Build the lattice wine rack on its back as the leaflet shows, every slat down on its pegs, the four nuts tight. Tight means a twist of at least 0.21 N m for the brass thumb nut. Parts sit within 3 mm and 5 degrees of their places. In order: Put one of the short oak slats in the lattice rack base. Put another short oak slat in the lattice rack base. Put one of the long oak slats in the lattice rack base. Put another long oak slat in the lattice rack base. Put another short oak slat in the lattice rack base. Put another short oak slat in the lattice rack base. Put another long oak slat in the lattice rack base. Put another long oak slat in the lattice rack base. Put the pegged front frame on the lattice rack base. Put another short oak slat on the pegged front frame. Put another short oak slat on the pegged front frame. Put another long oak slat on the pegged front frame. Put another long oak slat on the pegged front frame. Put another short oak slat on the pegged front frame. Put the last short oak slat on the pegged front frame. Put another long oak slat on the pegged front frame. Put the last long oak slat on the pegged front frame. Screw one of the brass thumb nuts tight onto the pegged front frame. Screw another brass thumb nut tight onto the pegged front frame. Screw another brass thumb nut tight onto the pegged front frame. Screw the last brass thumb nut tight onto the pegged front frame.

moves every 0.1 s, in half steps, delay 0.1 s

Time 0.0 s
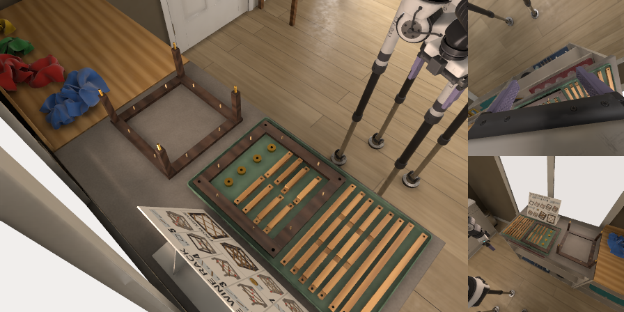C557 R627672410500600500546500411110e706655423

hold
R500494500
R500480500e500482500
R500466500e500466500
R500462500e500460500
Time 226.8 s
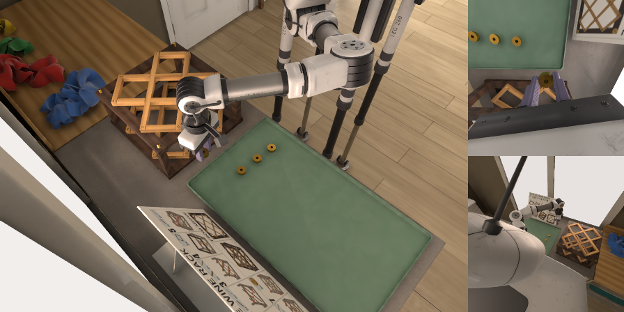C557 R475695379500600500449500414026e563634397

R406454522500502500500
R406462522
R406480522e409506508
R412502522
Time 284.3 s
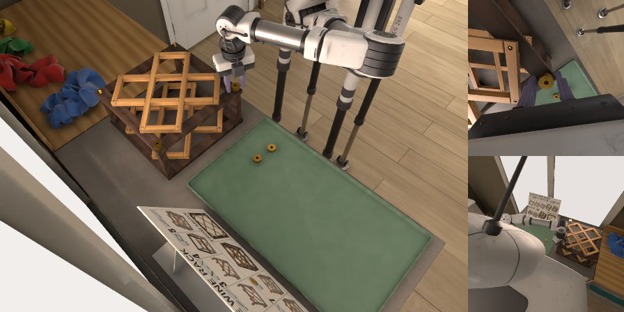C557 R498694438500600500590500544035e580633402

R500500500500380500500e500498500
R500500500500382500500e501504499
R500500500500382500500e501504499
R500500500500382500500e501496501
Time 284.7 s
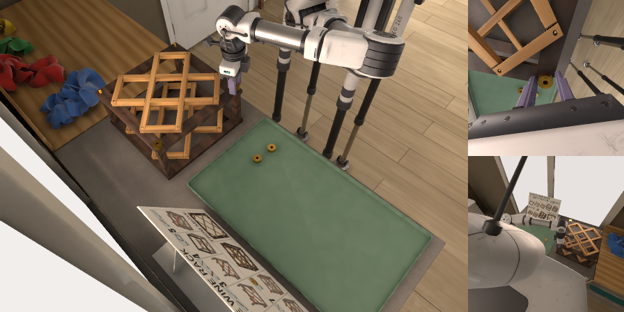C557 R498694439500600500521500598035e581633402

R500500500500380500500e503498500
R500500500500380500500e501502499
R499500499500382500500e500502500
R499500499500382500500e500502500
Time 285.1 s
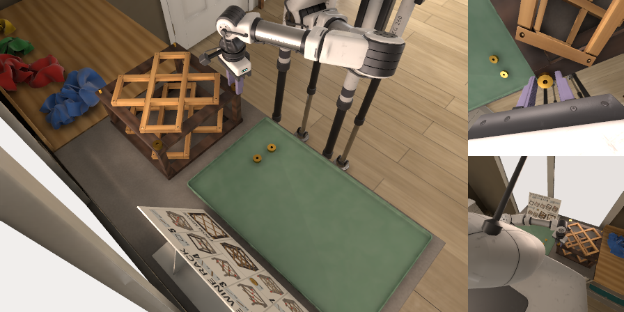C557 R498694438500600501437500577035e581633402

R500498500500380500500e500494503
R500498500500380500500e500498500
R500500500500382500500e499504499
R500500500500390500465e497504500
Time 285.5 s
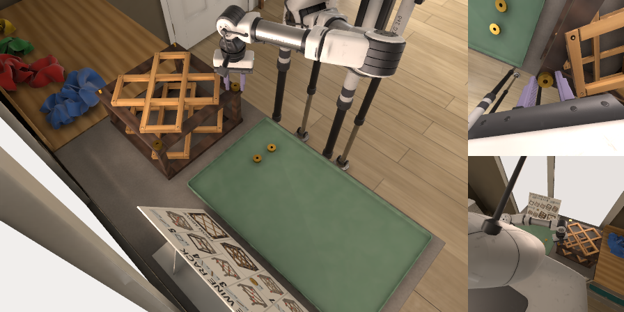C557 R498694438500600500400500499035e581632402

R500500500500430500500
hold
hold
hold
